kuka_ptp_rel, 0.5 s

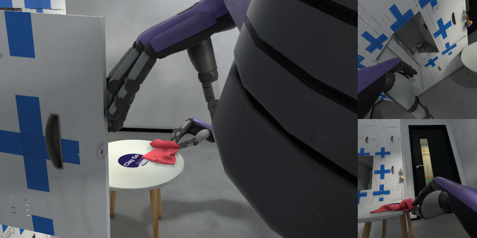R joints -18 70 -16 80 57 61 51, 593 -767 404, 74 54 -41, 65 -40 65, 0, tips 26 72 219, 37 94 221, 7 86 219, -22 88 213, -48 92 191. L joints 113 17 -74 121 -115 109 -85, 662 3 815, 0 0 -100, -100 0 0, 168, tips 26 18 216, 37 -182 218, 7 -183 219, -22 -184 213, -49 -181 180. Torso joints 130. Camera 681 562 1010, -6 -94 -33, -100 5 6

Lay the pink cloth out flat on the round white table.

R: PTP_REL {A1 -4.99, A2 4.31, A3 2.59, A4 5.19, A5 5.73, A6 -0.01, A7 -3.52}
R: GRIP(0.4)
R: SET_thumb({thumb_x 2.0, thumb_y 11.2, thumb_z -5.0})
R: SET_index({index_x -0.7, index_y -5.2, index_z -2.0})
R: SET_middle({middle_x 0.7, middle_y -2.9, middle_z -1.5})
L: PTP_REL {A1 1.86, A2 0.26, A3 -1.91, A4 1.90, A5 1.26, A6 -1.61, A7 2.00}
L: GRIP(160.0)
L: SET_thumb({thumb_x 0.1, thumb_y -6.4, thumb_z 1.4})
L: SET_index({index_x 0.0, index_y 7.3, index_z 1.2})
L: SET_middle({middle_x 0.0, middle_y 6.1, middle_z 0.0})
L: SET_ring({ring_x 0.0, ring_y 7.2, ring_z 0.0})
L: SET_little({little_x 0.1, little_y 2.8, little_z 1.5})
SET_torso({t1 1.4})
